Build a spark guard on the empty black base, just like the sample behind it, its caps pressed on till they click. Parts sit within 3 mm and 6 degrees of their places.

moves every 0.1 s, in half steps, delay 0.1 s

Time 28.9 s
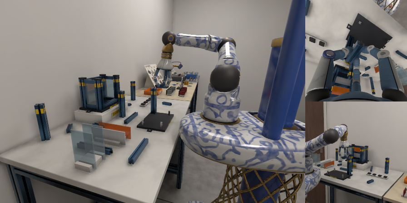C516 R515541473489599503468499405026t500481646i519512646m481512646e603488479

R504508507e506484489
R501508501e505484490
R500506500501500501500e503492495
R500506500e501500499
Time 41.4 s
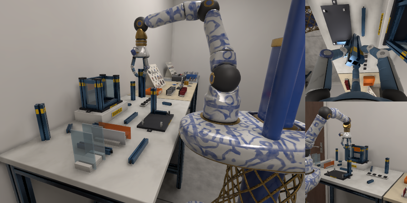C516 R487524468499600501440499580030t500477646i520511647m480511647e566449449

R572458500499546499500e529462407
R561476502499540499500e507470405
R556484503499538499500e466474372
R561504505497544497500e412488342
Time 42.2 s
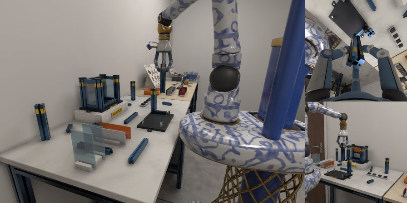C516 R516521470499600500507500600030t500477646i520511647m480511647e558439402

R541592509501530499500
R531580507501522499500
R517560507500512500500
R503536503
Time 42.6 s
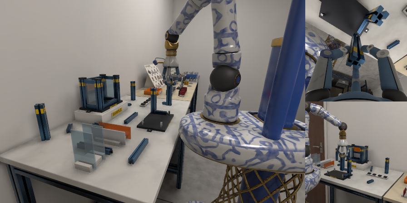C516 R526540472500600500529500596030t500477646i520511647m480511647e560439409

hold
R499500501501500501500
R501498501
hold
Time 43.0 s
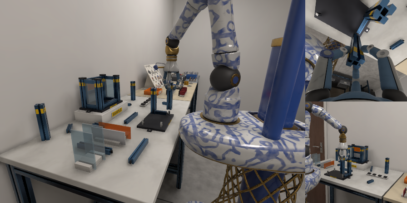C516 R526545472500600500531500595030t500477646i520511647m480511647e557439410

hold
hold
hold
R500502500501500499500
R500506503503498497500
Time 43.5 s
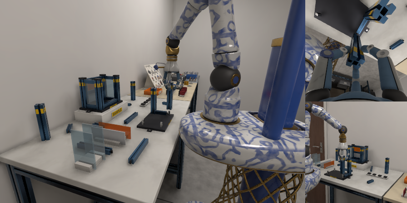C516 R526545472500600500531500595030t500477646i520511647m480511647e558439411

R500508503
R500506500
R500508500
R500512500
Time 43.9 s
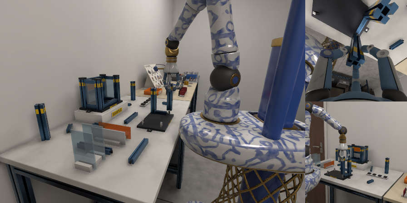C516 R526547473500600502530498595030t500477646i520511647m480511647e555440410

R500512500501502501500
R501510501501504501500
R503508500
R500510500
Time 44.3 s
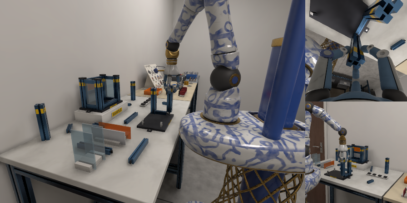C516 R527550473500600502532498595030t500477646i520511647m480511647e553440410

R500510500
R500510500
R500512500
R500516500
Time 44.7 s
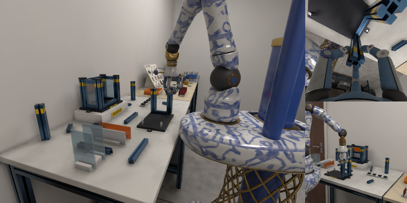C516 R526552473500600502532498595030t500477646i520511647m480511647e550441410

R500516500
R500512500
R500506500
hold
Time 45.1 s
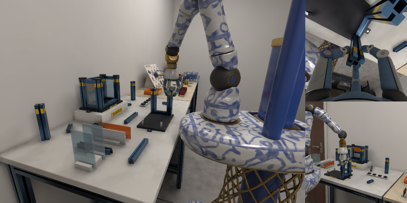C516 R527555473500600502532498595030t500477646i520511647m480511647e547442411

hold
Rt500500501i499500500m501500500
R500498500t500501500i499500500m501500500
R500482500t500499500i501500500m499500500
R500460500t500498499i501501499m499501499
R500444500t500497499i501501499m499501499
R500438500t500497500i502502500m498502500e571486501
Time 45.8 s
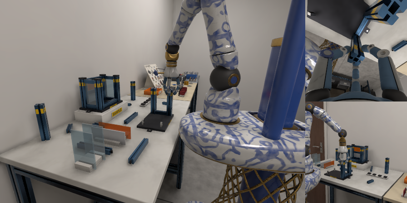C516 R526551473500600502532498595033t500476646i522511648m478511648e552441410

R500448500t500491501i507505500m492505500e550492498
R501462499t500486501i511507500m489507500e511498485
R500478497m490507499e492500483
R499492499t500493500m494504499e495502494
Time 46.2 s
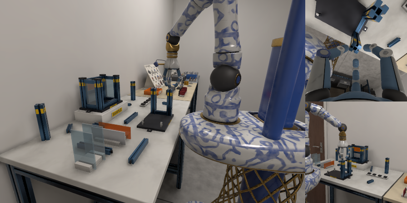C516 R527540473500600502532498595048t500468647i528515647m472515647e561439409

R501498501i503502499
hold
hold
B501500501
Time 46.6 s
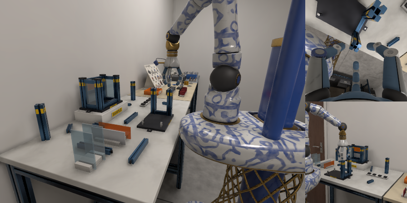C516 R527539473500600502532498595062t500461647i534519647m466519647e561439408

B506504507
B514510518
B522516530
B530521540
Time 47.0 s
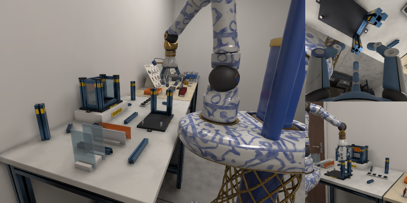C516 R522539470500600502529498596062t500461647i534519646m466519647e557439405

B535525548
B538527552
B539528553
B536526549
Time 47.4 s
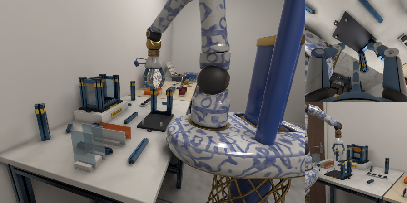C516 R498539450500600502516498599062t500461647i534519646m466519647e542439392

B531522543
B525517534
B517511522
B508505510
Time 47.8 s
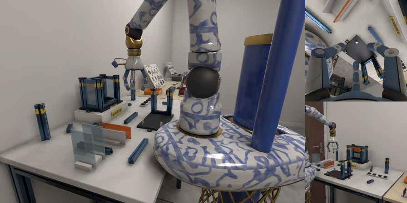C516 R478539429500600502502498600062t500461647i534519646m466519647e530439377

hold
hold
hold
hold
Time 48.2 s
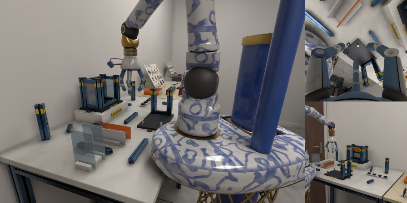C516 R476539426499600502501498600062t500461647i534519646m466519647e528439375

hold
R482500495500478500500e506498524
R461500489500456500500e492500521
R447500489499440501500e458508489
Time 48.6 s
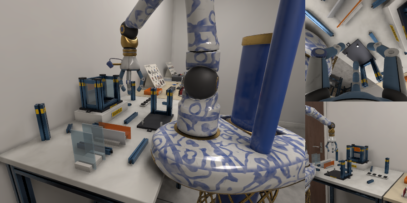C516 R474539425499600502494498600062t500461647i534519646m466519647e529439377

R436502482499428501500e440514475
R430504479500422503500e443514481
R433502482500422503500
R433500482500422503500
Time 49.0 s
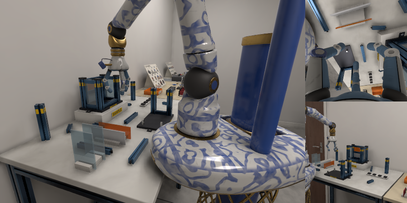C516 R461539422499600501445498584063t500461647i534519646m466519647e518441374

R430500482501422504500
R433502482501422504500
R434502481501422504500
R433502482501422504500
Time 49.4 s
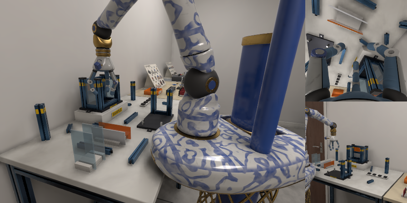C516 R446540418497600500407497538063t500461647i534519646m466519647e508445373

R433502482501424504500
R433502482503424503500
R433500482503424503500e460524503
R433502482503422506500e461524505
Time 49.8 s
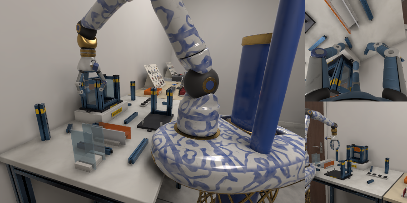C516 R431540414496600499402496480063t500461647i534519646m466519647e499449375

R433502482503422506500
R433502482503422506500
R433502482503422506500
R433502482504424504500
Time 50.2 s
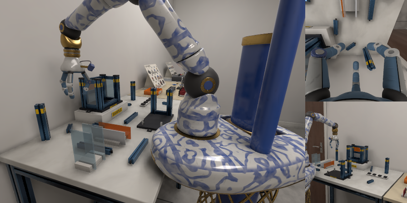C516 R416541410494600497431494428063t500461647i534519646m466519647e490455377

R436502482505424506500
R434502481504424507500
R433502482504424507500
R433502482505424506500
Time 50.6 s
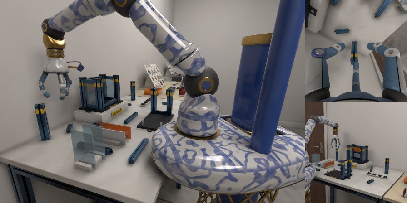C516 R401541406493600496484495401063t500461647i534519646m466519647e481463381

R436502482505426506500
R448502487503440506500
R462502491501456504500
R480500496501476504500
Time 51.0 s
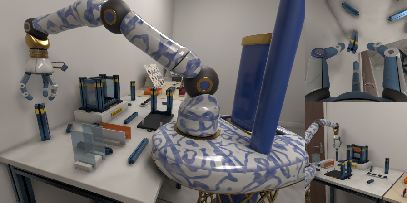C516 R388542402492600495537499407063t500461647i534519646m466519647e472474386

hold
hold
R500500500
hold
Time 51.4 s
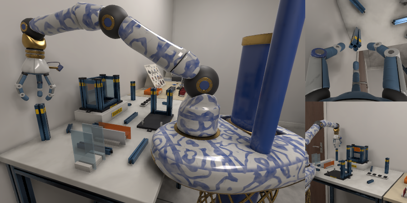C516 R385542401491599495546500411063t500461647i534519646m466519647e470476386

hold
hold
R497520500500506500500
R496544501500512500500e492512488
R496558501500512500500
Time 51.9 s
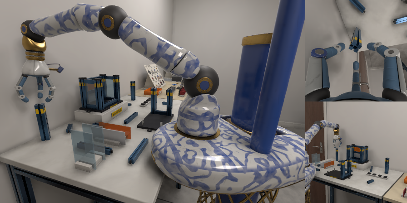C516 R385545401490599495543500410063t500461647i534519646m466519647e470477386

R497558500
R501548501
R501536501
R500518500
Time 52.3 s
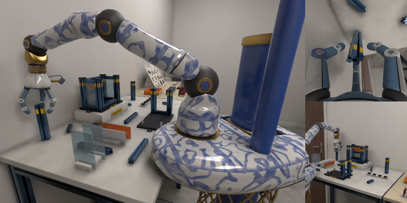C516 R384557402490599495540500408063t500461647i534519646m466519647e468480385

hold
R500500500500502500500
hold
hold
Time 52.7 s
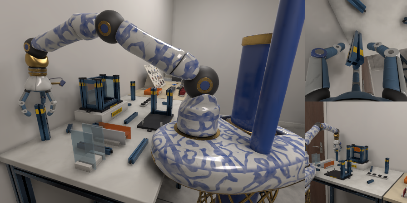C516 R384558402490599496539500408063t500461647i534519646m466519647e468480385

hold
hold
hold
R500498497
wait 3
Rt500515500i492496501m509496501
hold
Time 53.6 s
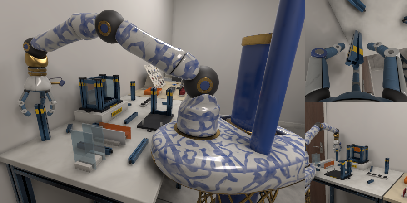C516 R384558401490599496539500408062t500461647i534519646m466519647e468480385

Rt500514500i492495501m509495501
Ri491495500m510494500
Ri491495499m509495499
hold
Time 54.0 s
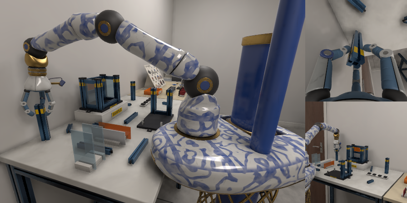C516 R384558401490599496539500408036t500477647i524514647m477513648e468480385

Ri494497499m504497499
Rt500502499i491496498m506497498
Ri488494497m509496497
Rt500504498i487494496m512496496
Ri486494495m514496495
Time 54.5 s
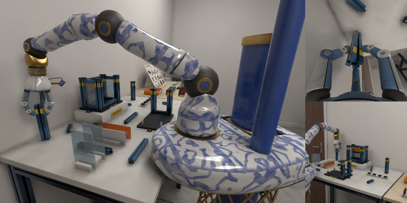C516 R384558401490599496539500408032t500476647i521511648m479511647e468480385

Rt500506498i485495494m516496494
R500494500t500507497i484495493m518497493
R501472501
R504448502
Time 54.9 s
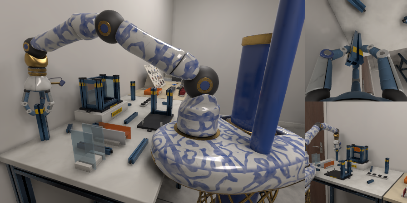C516 R384558401490599496539500408030t500476647i521511648m480510647e468480385

R517440507500502500500
R535446512500506500500
R561462520500512500500
R581476527500516500500
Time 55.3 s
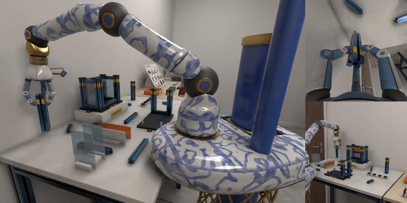C516 R388547403490599496537500407030t500477646i521511648m480512647e472473385

R592482531501518499500
R595484531500518497500
R596484532499520499500
R597484534499520499500e567450494
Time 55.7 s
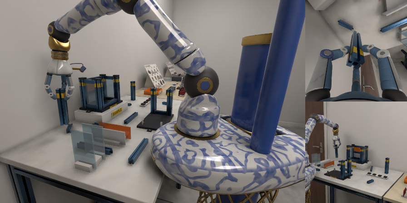C516 R407542409489599497525500403030t500477646i521511648m480512647e487457384

R597484534500518497500
R596484532500518497500
R597486534500520497500
R597488534500520497500
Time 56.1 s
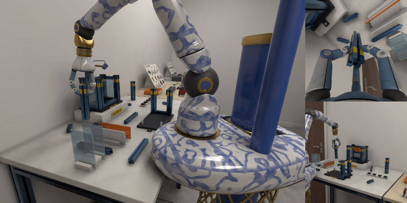C516 R428539416488599498510500401030t500478646i521511648m480512647e503447383

R597490534499518499500
R597490534499520499500
R597490534501520499500
R597492534501518499500
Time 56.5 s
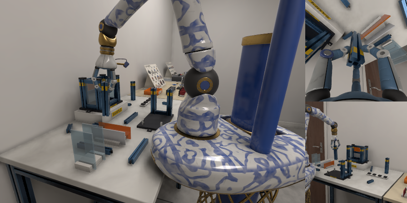C516 R450537423488599499495499400030t500478646i521511648m480512647e520441384

R597492534499520499500
R596492532499520499500
R593492532500518497500
R587496532500516497500
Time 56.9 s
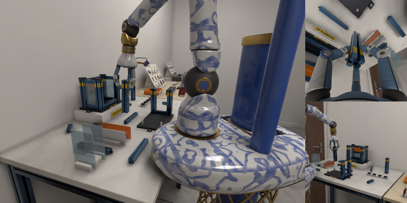C516 R471536430487599501481499402030t500478646i521511648m481512647e537438384

R571514525499514499500
R551534518500512500500
R529544512
R511542506
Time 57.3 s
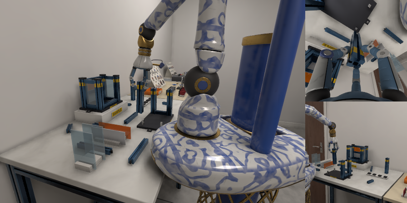C516 R487539436487599502470498405030t500478646i521511648m481512647e545438383

R503526503
R500506500501500499500
hold
hold
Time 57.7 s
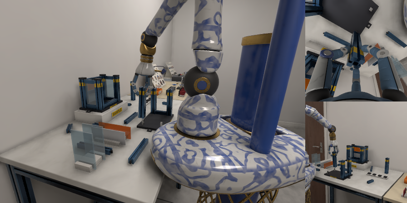C516 R488545436488599502470499405030t500478646i521511648m481512647e541438384

hold
hold
hold
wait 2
R498502504493504495500
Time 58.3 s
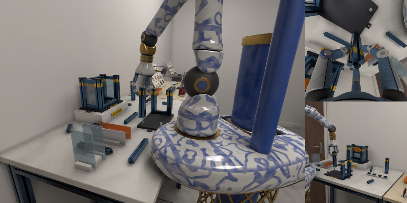C516 R488545436488599503470499405030t500478646i521511648m481512647e542438384

R495504507489508491500
R494506508493506493500
R500506503497502497500
R501508499
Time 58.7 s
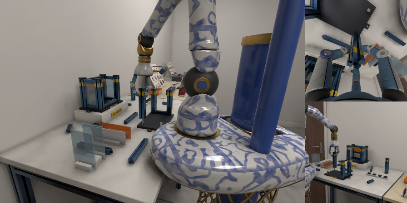C516 R488546437493600498466495406030t500478646i521511648m481512647e535438386

R500512500
R500514500
R500514500
R500516500
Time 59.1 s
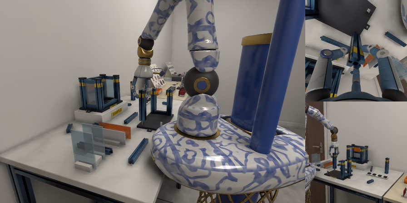C516 R488549437493600497466495406030t500478646i521511648m481512647e532439386

R501520501
R500520500
R500518500
R500512500
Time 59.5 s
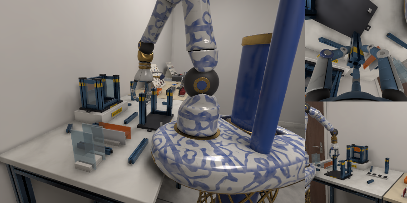C516 R488554437493600497466495406030t500478646i521511648m481512647e529439387

R500508500
hold
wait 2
R500502500t500500501i498500500m501499500
Rt500499500i499500500m501500500
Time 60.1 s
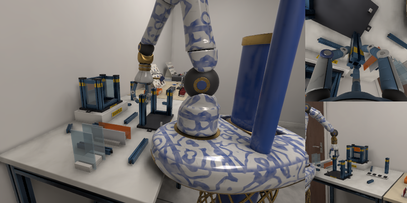C516 R488555437493600497466495406030t500478646i522511648m480512647e527439388

Ri501500500m499500500
Rt500499499i501501499m499501499
Rt500498500i501501500m499501500
Rt500497500i502502500m498502500
Rt500491500i508506499m492505499
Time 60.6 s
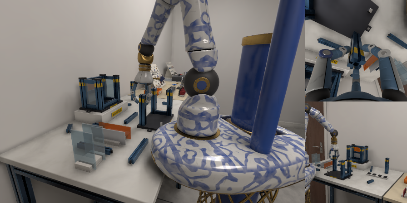C516 R488556437493600497466495406035t500476646i524512648m478513647e527440388

Rt500490501m491505500
Ri506504499m493504500
Rm496502500
Ri500501500
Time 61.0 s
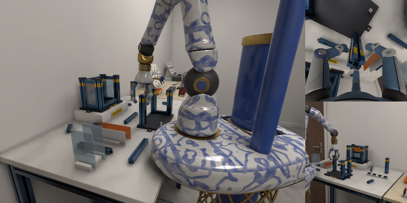C516 R488556437493600497466495406054t500466647i531517647m470518647e527439388

hold
R500484500
R500458500
R500434500
R497420500
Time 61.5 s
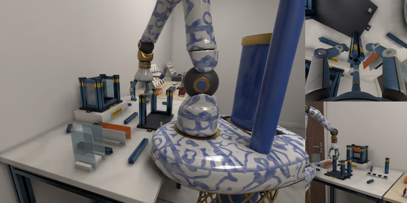C516 R488551437493600498466495406054t500465647i531518647m469518647e531439387

R485426498500504500500
R466444492500510500500
R445470490500514497500
R431500489500518497500
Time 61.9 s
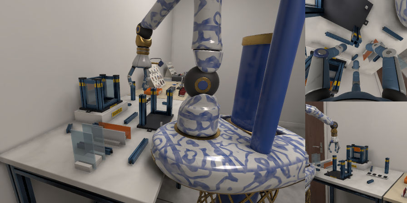C516 R484536437492600499462496407054t500465647i531518647m469518647e540438384

R419524487501520499500
R413536487503524500500
R410542484503526500500
R407544484501526501500
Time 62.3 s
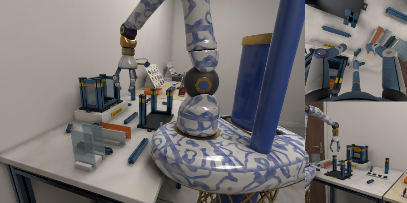C516 R468539434494600501448498414054t500465647i531518647m469518647e525440385

R407544484503526503500
R409544485504524502500
R407544484504524502500e414538485
R407544484503526503500e417544483
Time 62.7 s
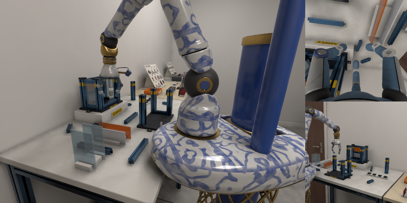C516 R447549430495600504433499426054t500465647i531518647m469518647e506446385

R407542484503526503500
R409542485504526504500
R409544485504524504500
R407544484504524504500
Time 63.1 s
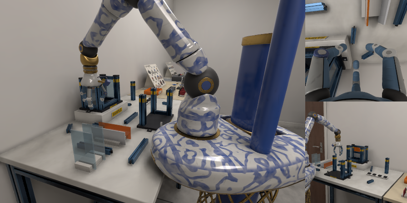C516 R427559427496600507419501441054t500465647i531518647m469518647e488456382

R407544484504526504500
R409542485503524503500
R419538487503522503500
R438530491501516504500
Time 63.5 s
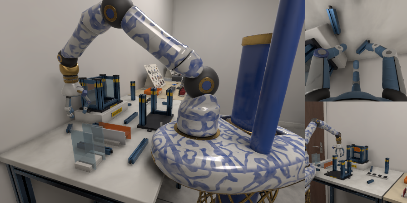C516 R407568423497599510410501457054t500465647i531518647m469518647e473472380

R462518494501510504500
hold
hold
hold
